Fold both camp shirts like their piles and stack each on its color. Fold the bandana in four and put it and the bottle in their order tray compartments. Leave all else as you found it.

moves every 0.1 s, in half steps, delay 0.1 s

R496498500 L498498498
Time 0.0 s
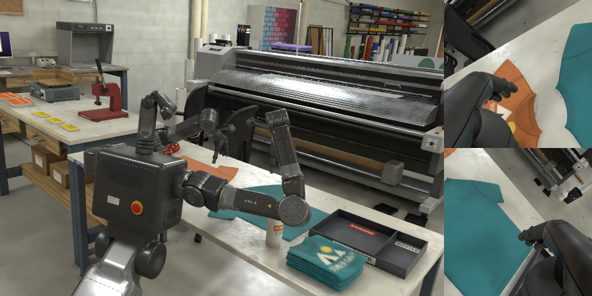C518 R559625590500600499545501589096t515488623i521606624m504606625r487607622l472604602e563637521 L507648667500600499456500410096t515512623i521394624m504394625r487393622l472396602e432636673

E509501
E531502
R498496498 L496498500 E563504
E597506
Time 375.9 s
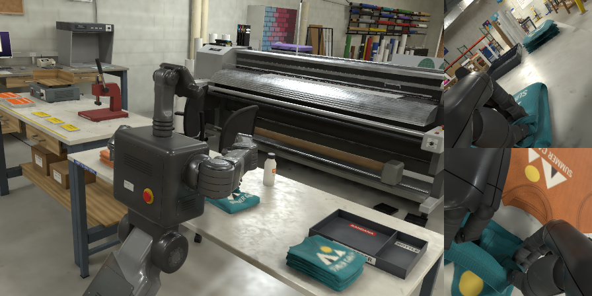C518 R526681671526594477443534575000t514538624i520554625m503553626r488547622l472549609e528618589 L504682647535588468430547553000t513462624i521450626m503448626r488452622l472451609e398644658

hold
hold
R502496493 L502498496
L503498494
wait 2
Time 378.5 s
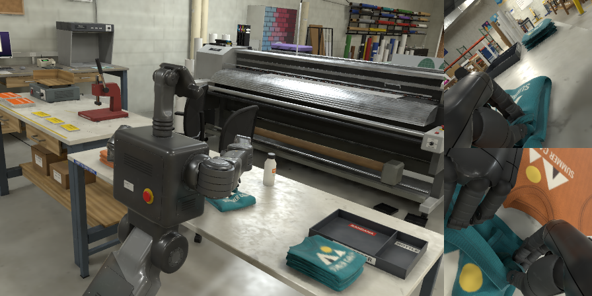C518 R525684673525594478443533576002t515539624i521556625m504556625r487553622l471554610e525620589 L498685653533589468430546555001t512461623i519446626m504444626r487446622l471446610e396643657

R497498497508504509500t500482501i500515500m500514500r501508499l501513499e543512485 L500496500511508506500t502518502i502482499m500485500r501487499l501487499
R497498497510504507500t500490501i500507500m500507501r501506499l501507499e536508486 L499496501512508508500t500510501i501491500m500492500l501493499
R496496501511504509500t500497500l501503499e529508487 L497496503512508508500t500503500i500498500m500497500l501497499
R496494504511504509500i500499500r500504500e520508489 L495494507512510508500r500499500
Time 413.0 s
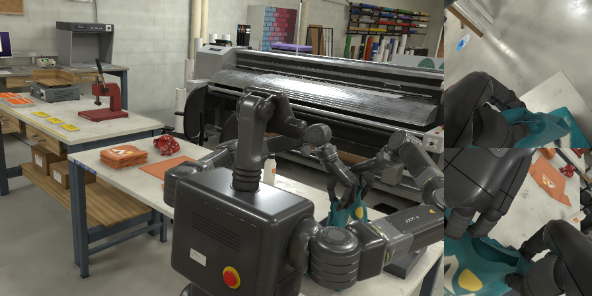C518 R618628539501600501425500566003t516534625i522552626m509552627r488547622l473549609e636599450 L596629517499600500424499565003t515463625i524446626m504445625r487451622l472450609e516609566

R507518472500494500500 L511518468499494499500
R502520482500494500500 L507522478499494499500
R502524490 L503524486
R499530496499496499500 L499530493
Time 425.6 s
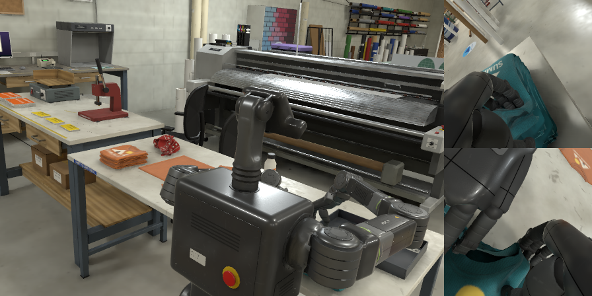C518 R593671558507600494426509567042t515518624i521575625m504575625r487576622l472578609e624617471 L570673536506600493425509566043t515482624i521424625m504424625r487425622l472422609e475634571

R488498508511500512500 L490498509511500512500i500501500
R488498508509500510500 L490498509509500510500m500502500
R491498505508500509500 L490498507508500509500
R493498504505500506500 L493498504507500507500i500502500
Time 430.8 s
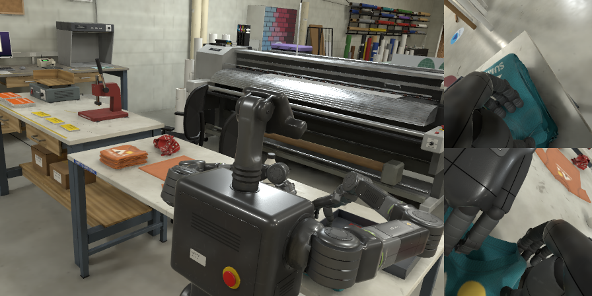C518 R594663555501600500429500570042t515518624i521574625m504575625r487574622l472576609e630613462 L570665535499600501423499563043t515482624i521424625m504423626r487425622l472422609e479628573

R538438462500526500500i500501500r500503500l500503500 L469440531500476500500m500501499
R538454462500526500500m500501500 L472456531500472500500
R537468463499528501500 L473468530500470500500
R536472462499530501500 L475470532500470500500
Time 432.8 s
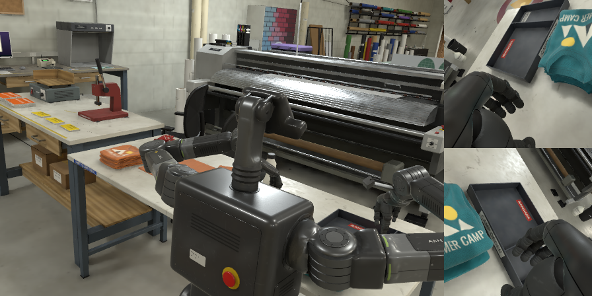C518 R631641512500600500518500598041t515519624i521575625m504575625r487576622l472578609e642599409 L547644568499600499404499472042t515482624i521425625m504424625r487425622l472422609e448615569

R509498478500510500500 L494498511501490499500
L497498506
R500498497
hold
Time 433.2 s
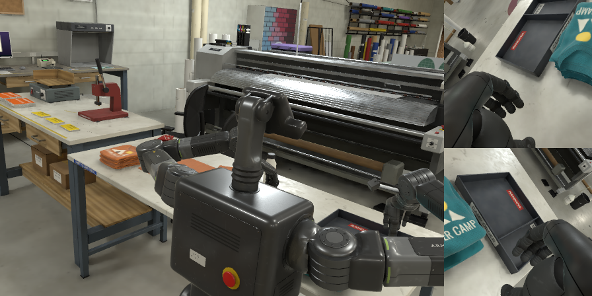C518 R633640508500600500524500597041t515519624i521575625m504575625r487576622l472578609e642599406 L546644570500600500406500466042t515482624i521425625m504424625r487425622l472422609e447615568

hold
hold
R494502503500502500500t500498500i500502500m500501500r500502500l500501500
R488508505500506500500t500493500i500507500m500507500r500507500l500506500
R478514512500510500500t500487500i500512500m500512500r500512500l500512499
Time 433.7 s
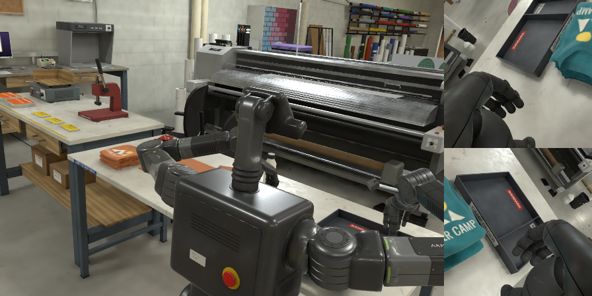C518 R633641508500600500526500597046t515516624i521577625m504577625r487578622l472580610e642599407 L546644570500600500406500467042t515482624i521425625m504424625r487425622l472422609e447615569

R472518517500514500500t500484500i500516500m500516500r500516500l501512499e502492528
R468520521500516500500t500483500i500517500m500517500r500516500l501512497
R467522523500518500500t500483499i500514500m500517500r500516499l500511495
R467526523500520500500t500487499i500509500m500513500r500513499l499512494
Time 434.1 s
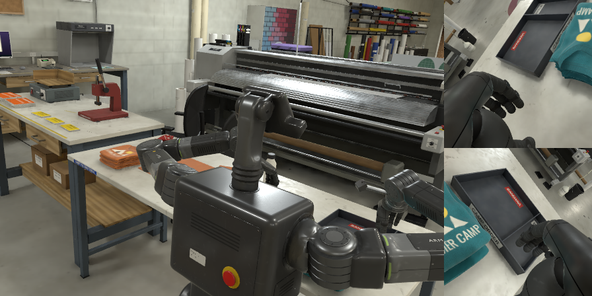C518 R627645512500600500535500594089t515495624i521599626m504599626r487599622l473596606e642598413 L546644570500600500406500467042t515482624i521425625m504424625r487425622l472422609e447614568

R469528523499520499500i500507499l499507496
R469528520499518499500t500497499l499506497
R469530520500518500500
R470530517500520500500
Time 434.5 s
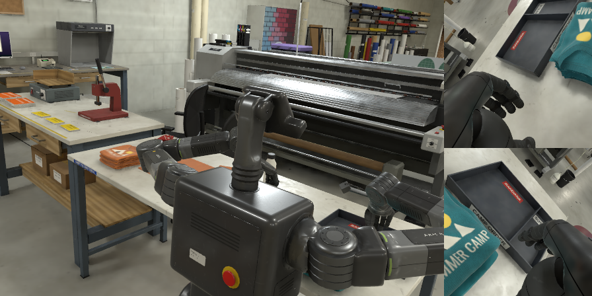C518 R621651517500600499547501588096t515488623i521604625m504606626r487607621l472603603e642599422 L546644570500600500406500467042t515482624i521425625m504424625r487425622l472422609e447614568

R470532517500520500500
R468530518500518500500
R468532518500518500500e494506552
R467534517500518500500
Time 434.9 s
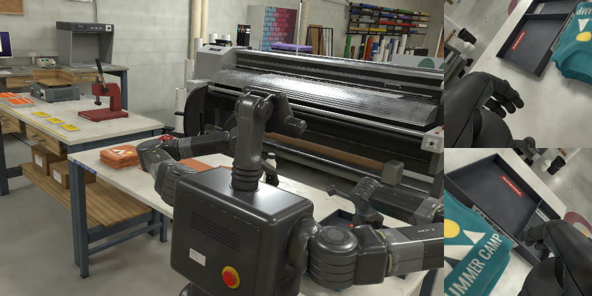C518 R615657520500600499558501581096t515488623i521604625m504606626r487607621l472604602e642601432 L546644570500600500406500467042t515482624i521425625m504424625r487425622l472422609e447614568

R470534514501518499500
R478538509501514499500
R489540502500512500500
R496542498
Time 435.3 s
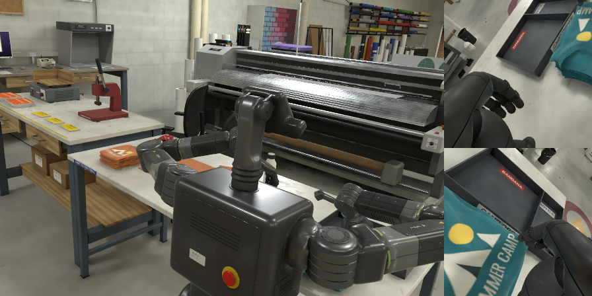C518 R611665523500600499566501575096t515488623i521604625m504606626r487607621l472604602e640605440 L546644570500600500406500467042t515482624i521425625m504424625r487425622l472422609e447615568

R497540497
R500534497
R500524497
R500512497
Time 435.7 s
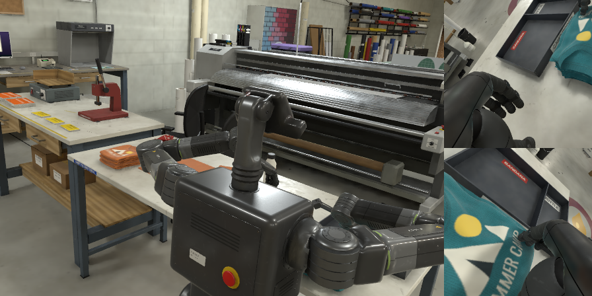C518 R611672523500600499567501574096t515488623i521604625m504606625r487607621l472604602e640609441 L546644570500600500406500467042t515482624i521425625m504424625r487425622l472422609e447615568

hold
R500502497i500502499
hold
Rt501500500
Ri501504499
Ri501505498
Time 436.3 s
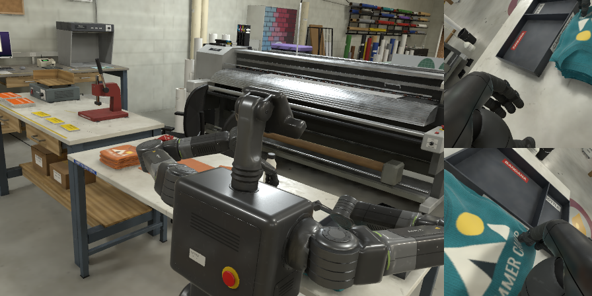C518 R611672523500600499567500574096t515487623i521603625m504606625r487607621l472604602e640609441 L546644570500600500406500467042t515482624i521425625m504424625r487425622l472422609e447615568

hold
hold
R500504497t500501500i500505498
R500506497
R500506497
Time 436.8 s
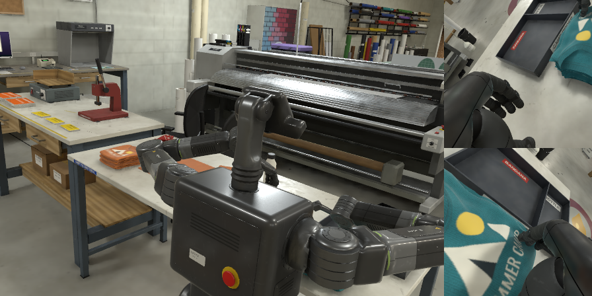C518 R611672523500600499567500574096t515488623i521605624m504606625r487607621l472604602e640609441 L546644570500600500406500467042t515482624i521425625m504424625r487425622l472422609e447615568

R500506497t501502500
R500506497t501503500i501504498
R500508497t501504501
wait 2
R500508497
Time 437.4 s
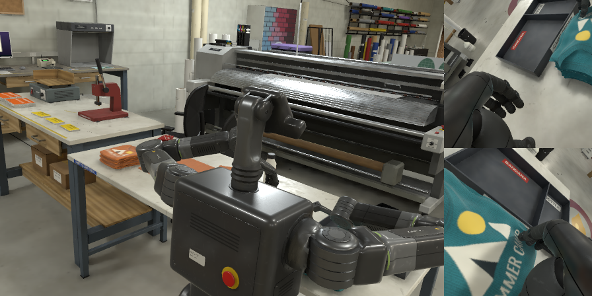C518 R611673523501600500567500574096t515490623i521605624m504607625r487607621l472604602e640610441 L545644570500600500406500467042t515482624i521425625m504424625r487425622l472422609e447615568

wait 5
Ri500505498
hold
R500504497m500498501
R501496499
R501482499t501502500i501502498
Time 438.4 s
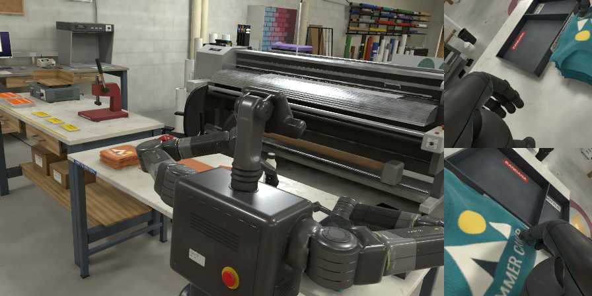C518 R611673523501600500567500574096t515490623i521607624m504607625r487607621l472604602e640610441 L545644570500600500406500467042t515482624i521425625m504424625r487425622l472422609e447615568

R503464500
R504448499i500501499
R510438496500496503500t499497500i500501500
R519436488499492501500i500501500m500501500
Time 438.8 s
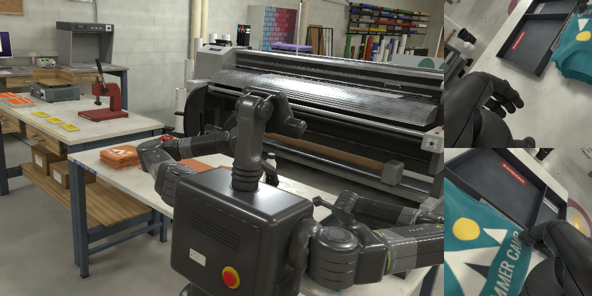C518 R611666523500600499567501574096t516492623i521605624m504605626r487607621l472604602e640606440 L546644570500600500406500467042t515482624i521425625m504424625r487425622l472422609e447615568

R528436480500490500500t499497500e509464454
R535440473500488500500e508466447
R538446470501484501500t500499500 Le500494500
R538452470501482501500
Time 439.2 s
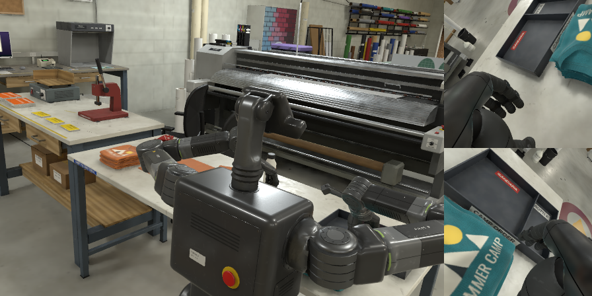C518 R617655520500600498561501579096t515488623i521605624m504606626r487607621l472604602e642600430 L546644570500600500406500467042t515482624i521425625m504424625r487425622l472422609e447615569

R538458470500478500500
R539464469500474500500
R541466471500472500500
R544468471500472500500
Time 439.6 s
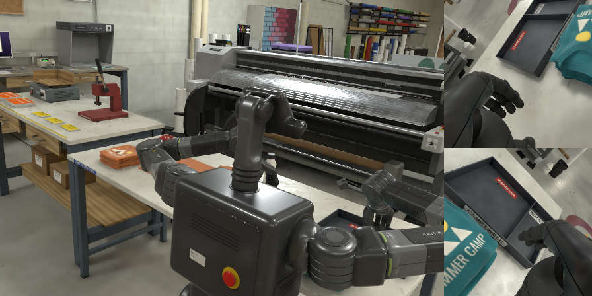C518 R624647514500600499548501588096t515488623i521605624m504606626r487607621l472604602e643598418 L546644570500600500406500467042t515482624i521425625m504424625r487425622l472422609e447614568

R542472472500472500500
R539478475500474500500
R529484479500480500500
R520490484500488500500
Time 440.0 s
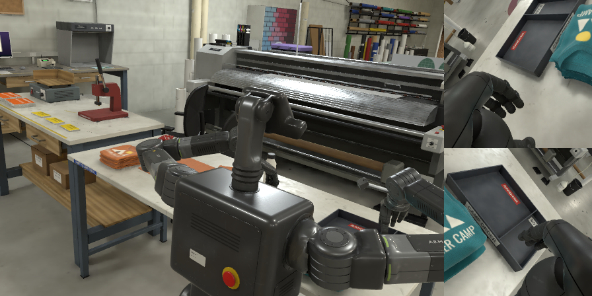C518 R632642510500600499532501595096t515488623i521605624m504606626r487607621l472604602e642599409 L546644570500600500406500467042t515482624i521425625m504424625r487425622l472422609e447614568

hold
hold
hold
R499498499500500500500
hold
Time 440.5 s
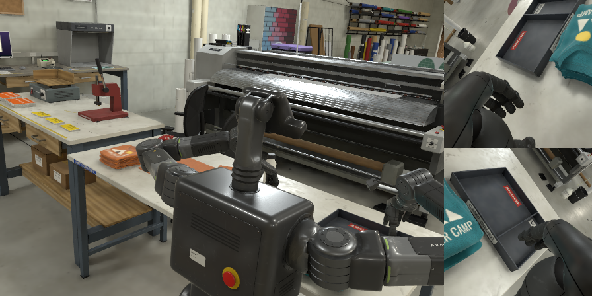C518 R634642508500600499528501596096t515488623i521605624m504606626r487607621l472604602e642599408 L546644570500600500406500467042t515482624i521425625m504424625r487425622l472422609e447614568

B500502500
B501505500
B502510500
B503515500
B504520500
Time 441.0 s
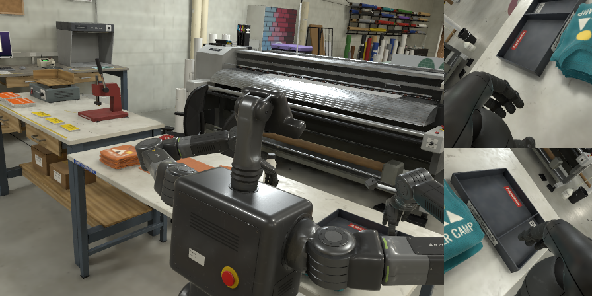C518 R633642510500600499529501596096t515488623i521605624m504606626r487607621l472604602e640599410 L544644572500600500406500467042t515482624i521425625m504424625r487425622l472422609e444614571

B504525500
B505530500
B506535500
B507540500
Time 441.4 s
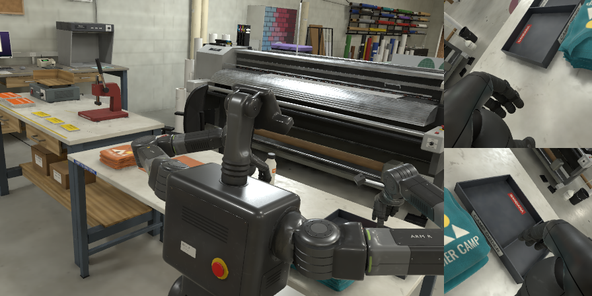C518 R626641519500600499529501596096t515488623i521605624m504606626r487607621l472604602e632599420 L538644581500600500406500467042t515482624i521425625m504424625r487425622l472422609e437614581

B508543501
B508548501
B509551500
B509554500
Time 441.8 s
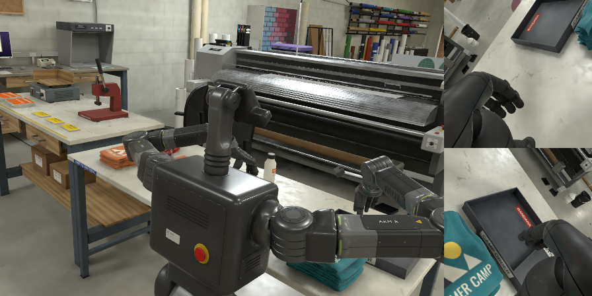C518 R614642534500600499528501596096t515488623i521605624m504606626r487607621l472604602e620600436 L526644596500600500406500466042t515482624i521425625m504424625r487425622l472422609e425614596

B510558500
B511560501
B512563500
B512566500
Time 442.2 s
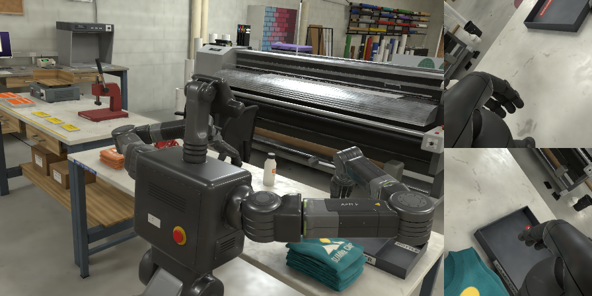C518 R599641554500600499528501596096t515488623i521605624m504606626r487607621l472604602e605599456 L510644615500600500406500466042t515482624i521425625m504424625r487425622l472422609e409614616

B511568500
B512570501
B512571501
B513573500
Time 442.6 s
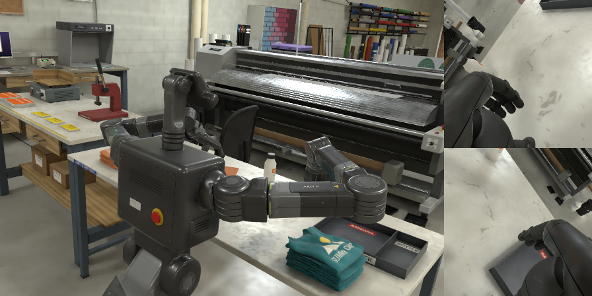C518 R581641577500600499528501596096t515488623i521605624m504606626r487607621l472604602e587599479 L493644638500600500406500466042t515482624i521425625m504424625r487425622l472422609e391614639

B513574500
B513574500
B513573501
B513573501
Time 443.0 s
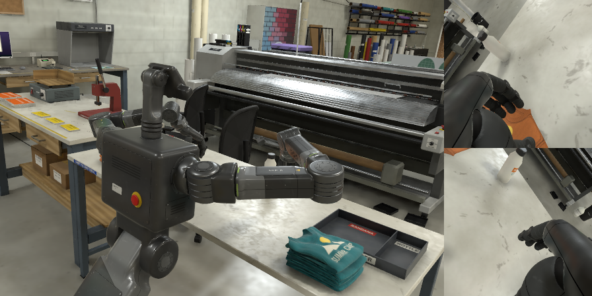C518 R562641602500600498528502596096t515488623i521605624m504606626r487607621l472604602e568599504 L473644663500600500406500466042t515482624i521425625m504424625r487425622l472422609e372614664

B513573500
B513571500
B513571500
B512569501
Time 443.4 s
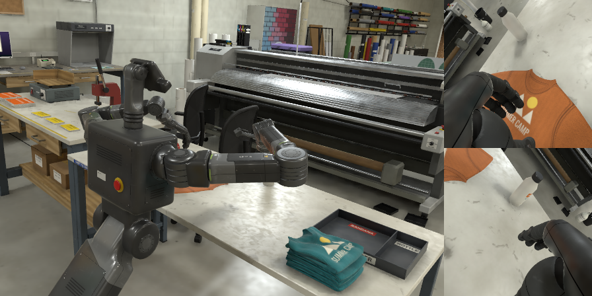C518 R543641626500600499528501596096t515488623i521605624m504606626r487607621l472604602e549599528 L455644687500600500406500466042t515482624i521425625m504424625r487425622l472422609e353614688

B511566501
B511564501
B511561500
B511559500
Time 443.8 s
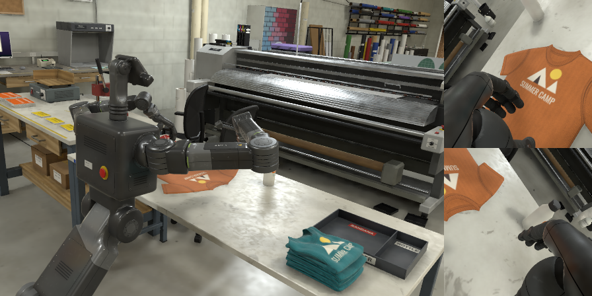C518 R526641648500600498528502596096t515488623i521605624m504606626r487607621l472604602e533599550 L437644709500600500406500466042t515482624i521425625m504424625r487425622l472422609e336614709

B510557500
B509553500
B508548500
B508544500
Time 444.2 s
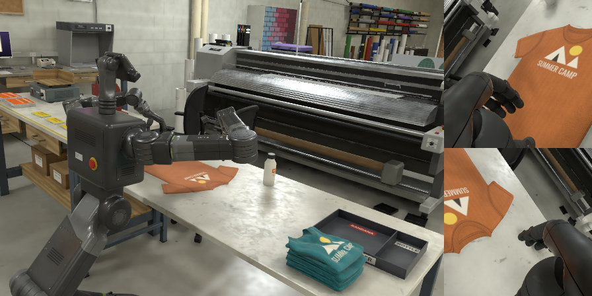C518 R511641667500600498528502596096t515488623i521605624m504606626r487607621l472604602e519599567 L423644728500600500406500466042t515482624i521425625m504424625r487425622l472422609e322614727

L502496493501500501500 B507541500
L502498496 B506536500
B506532501
R500498497 B505527501
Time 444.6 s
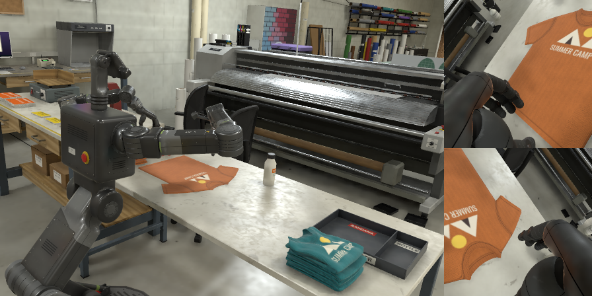C518 R501641680500600498528502596096t515488623i521605624m504606626r487607621l472604602e509600580 L412644740500600500406500466042t515482624i521425625m504424625r487425622l472422609e313614739

B504522500
B503517500
B502513500
B501508500
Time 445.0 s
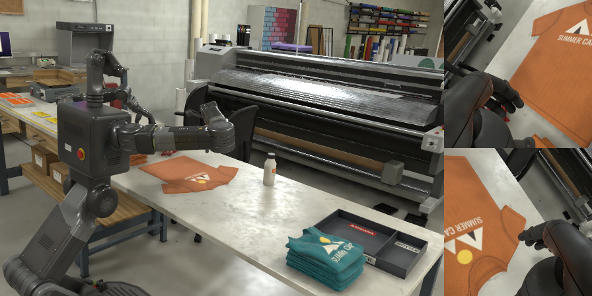C518 R496641687500600498528502596096t515488623i521605624m504606626r487607621l472604602e504600586 L407644748500600500406500466042t515482624i521425625m504424625r487425622l472422609e308614745

hold
hold
hold
R503502503500502500500t500504501i500496501m500496499r500495500l500497502 L510502505500498500500t500499500i500499500r500501500l500501500
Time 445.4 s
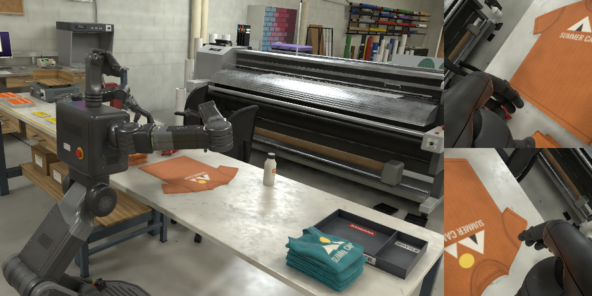C518 R495641688500600499528501596096t515488623i521605624m504606626r487607621l472604602e504600587 L406644748500600500406500466042t515482624i521425625m504424625r487425622l472422609e307614746

R505508512500506500500t500509501i500490501m500491499r500489500l501493504 L521506514500494500500t500494499i500502500m500501500
R512516522500512500500t500512501i500489500m500489499r500487500l501491505 L536514524500488500500t500499500i500501500
R517524531500514500500t500513500i500492499m500487500r500487500l501491504 L546520533500484500500t500495500i500502500m500502500
R522530537501516499500t500512500i500491499m500487500r500487500l500489503 L553526538500482500500t500502500i500500501m500501500
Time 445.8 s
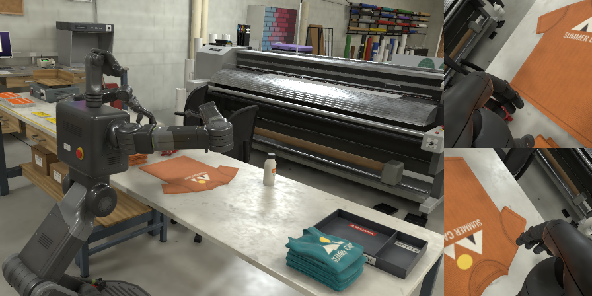C518 R497644690500600498533502595081t515499624i521593626m504596625r487594621l473596607e504600591 L411646752499600500408499461038t515479624i521426625m504425625r488426622l472423609e314616748

R526536538501518499500t500513500i500488500m500487500r500487500l500488502 L557530540500482500500t500502500
R527538535501520499500t500514500i500487500m500488500r500487500l500489500 L560534540501482499500
R525538534501520499500t500506500i500492500r500496500l500496499 L560536537501480499500
R522540534501518499500t500508499m500499500r500497500l499498499 L558538537501480499500
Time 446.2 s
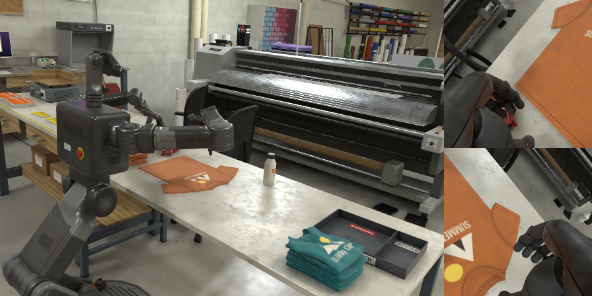C518 R502651698500600499544501590049t515515624i521579625m504579625r487578621l473580610e505603598 L422652760499600499413499450039t515480624i521426626m504426625r488426622l472423609e325619751

R525542534501518499500t500499500i500498500m500499500r500498500 L553538535501480499500i500500499
R524544532501518499500t500503500i500496500m500496500r500497500l500497500e498512540 L549542536501480499500e554514503
R524546532501520499500t500509499i500494500m500496500 L549544534501480499500
R524546530500518500500t500501500i500499500m500499500l500498500 L548546535501484499500
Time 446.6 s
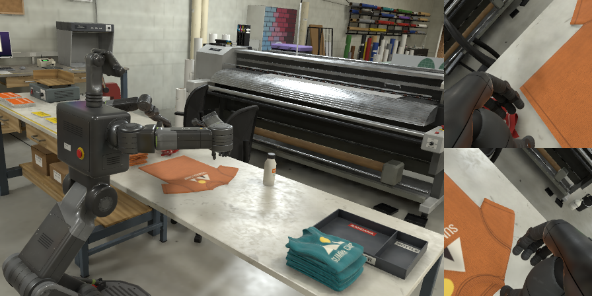C518 R507660704500600499554501584042t515518624i521575625m504576625r487575621l472578609e504606606 L433660767500600499421499439039t515480624i521426625m504426625r488426622l472423609e336623752

R526550528500516500500t500506500i500497500m500498500 L546548533500486500500
R527556530501514499500t500497501i500501500m500499500 L546554533500488500500
R527560530501514499500 L547556531501488499500
R526558528501514499500 L544556528501490499500
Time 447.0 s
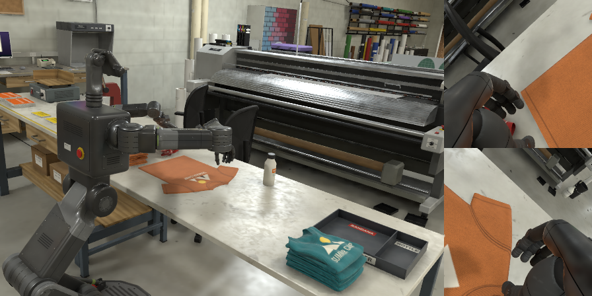C518 R512670710500600499563501578036t515522624i521573625m504574625r487575621l472576609e503611613 L442670774499600499427499432039t515480624i521426625m504426625r488426622l472423609e346627751

R524550524500512500500 L538552525501490499500
R518538516500508500500 L529542517501492499500
R512528511501506499500 L519532512
R504514504501504499500 L508516506501498499500
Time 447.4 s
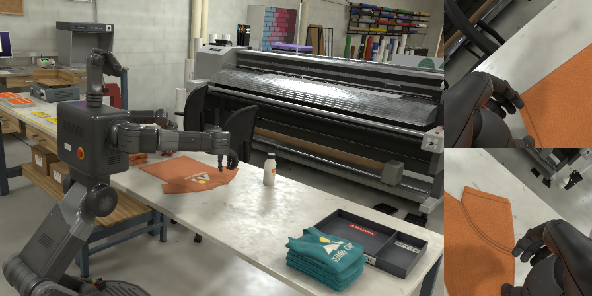C518 R516680715499600499568501573039t515520625i521574625m504574625r487575621l472576609e502616619 L449680778500600499431499428039t515480624i521426625m504426625r488426622l472423609e354631749

R501504501
hold
hold
hold
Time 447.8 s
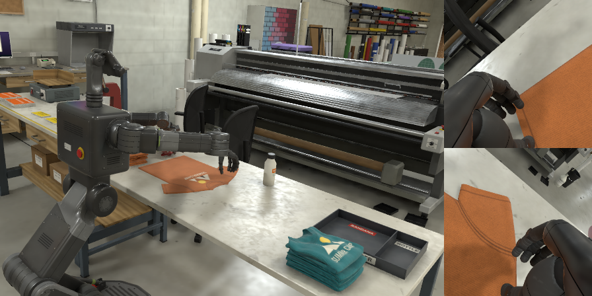C518 R517681715500600500569500572039t515520625i521574625m504574625r487575621l472576609e501617619 L450682779500600499431500427039t515480624i521426625m504426625r488426622l472423609e354632748

hold
hold
R497496500e500492506
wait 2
R499498499
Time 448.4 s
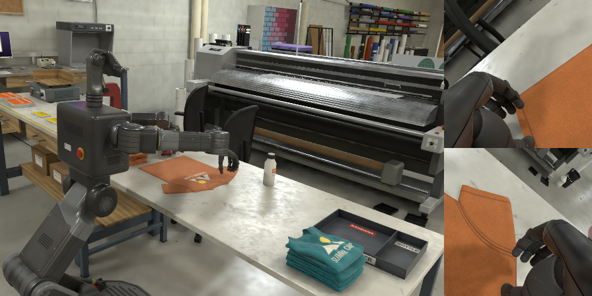C518 R517681716500600500569500572039t515520625i521574625m504574625r487575621l472576609e501615620 L450682779500600499431500427039t515480624i521426625m504426625r488426622l472423609e354632748

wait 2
R499502499 L500502500
R500508500 L500510500
R500516500 L500518500
R503522500 L499524501e506504497
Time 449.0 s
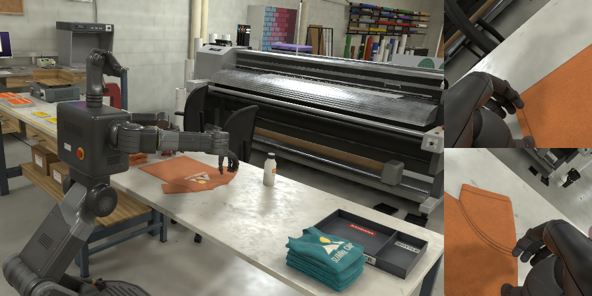C518 R517683716500600499569501572039t515520625i521574625m504574625r487575621l472576609e501616620 L450684779500600499431500427039t515480624i521426625m504426625r488426622l472423609e354633748

R501526499 L500526500
R499526499 L500526500
R496522498 L499522499
R499514499 L499514499
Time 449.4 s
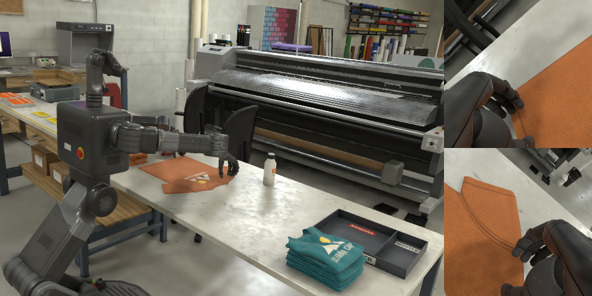C518 R517688716500600499569501572039t515520625i521574625m504574625r487575621l472576609e501619621 L450689780500600499431500427039t515480624i521426625m504426625r488426622l472423609e355634747

L500504497500500500500
hold
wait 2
R497500500 L497500500
R497502500 L499502499
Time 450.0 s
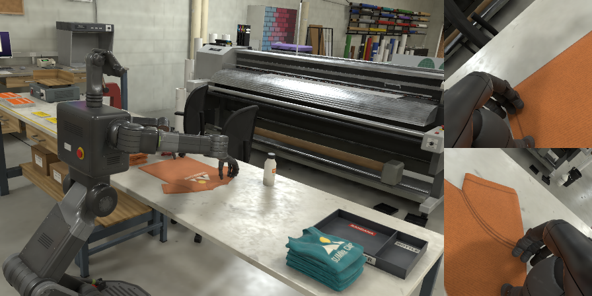C518 R517689716500600500569500572039t515520625i521574625m504574625r487575621l472576609e501620621 L450690779500600499431499427039t515480624i521426625m504426625r488426622l472423609e355635747

R499504499 L499504499
R499504499 L499504499
R499506499 L499506499
R499508499 L499508499
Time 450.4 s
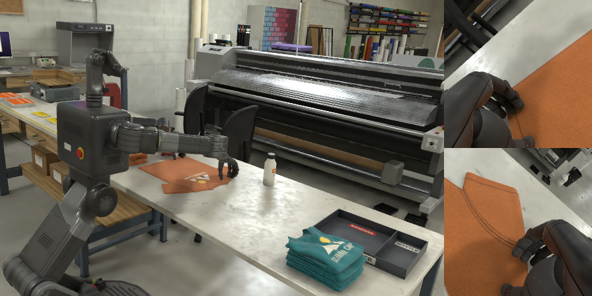C518 R517690716500600500569500572039t515520625i521574625m504574625r487575621l472576609e500620621 L450691780500600499431500427039t515480624i521426625m504426625r488426622l472423609e355635747

hold
Lm499499500
Li500499501
Rm500501501
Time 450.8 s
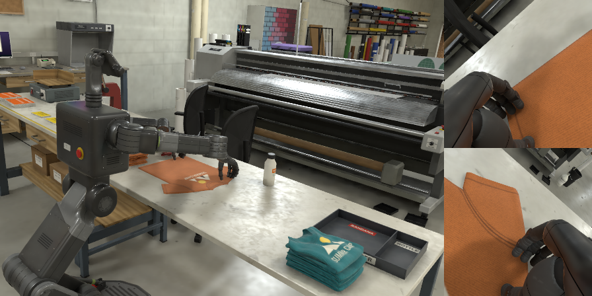C518 R517690716500600500569500572039t515519625i521574625m504574625r487575621l472576609e500620621 L450691780501600500431500427039t514481624i521427625m504426625r488426622l472423609e356635747

Lm500499501
L496508498
hold
Rt500503499i500498500m500498500r500497500l500497500 Lt501498500i501503500m500502500r500503500l500504500
Rt500505500i500496500m500495500r500495500l500495500 Lt501495500i500506500m500505500r500505500l500506500
R497506497i500496500l500495500 Lr500505500l500506500
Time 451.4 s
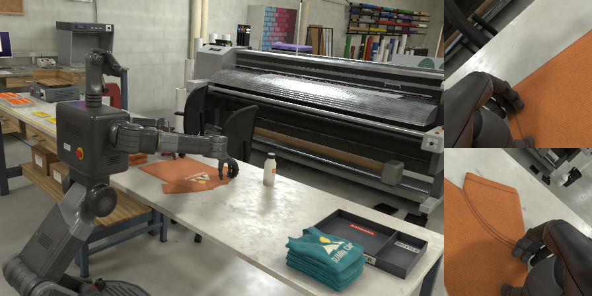C518 R517690716500600500569500572037t515520624i521573625m504573625r487573621l472575609e500620621 L450691780501600500431500427038t515480624i521428626m504427625r488427622l472425609e355635747

Rt500504500i500496500m500495500r500495500l500495500 L497506497t500496500i500506500m500505500r500505500l500506500
Rt500504500i500496500m500495500r500495500l500495500 Lt500496500i500506500m500505500r500505500l500505500
R500506497t500504500i500496500m500495500r500495500l500495500 Li500506500m500505500r500505500l500505500
Rt500504500i500496500m500495500r500495500l500495500 Lt500496500i500506500m500504500r500505500l500505500
